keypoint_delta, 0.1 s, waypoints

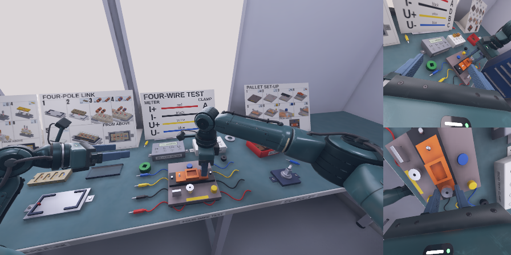R 45 391 355, -1 100 1, 1 -1 100, 35. L -242 294 343, 67 40 62, 74 -28 -62, 110. Base. Camera 459, 0 51 86, 100 0 0

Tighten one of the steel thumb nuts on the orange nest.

R501500500522500505476499496 B501500500
